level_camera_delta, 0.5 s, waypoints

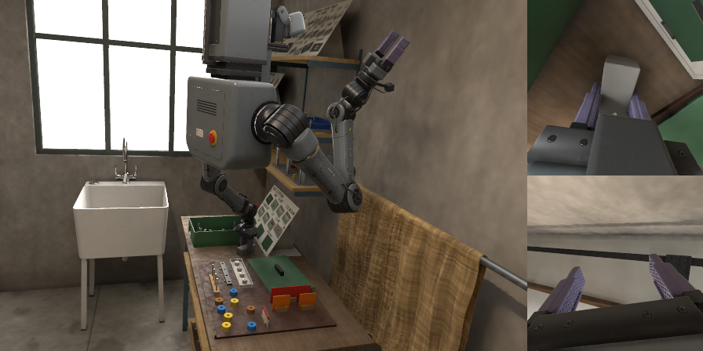R 403 -128 1276, 47 -85 -23, -2 -27 96, 94. L -23 884 1885, 0 100 1, 76 0 -65, 40. Base. Camera 914, 2 25 97, 100 -8 0

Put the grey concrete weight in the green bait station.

L480426524500504500460 B500500500
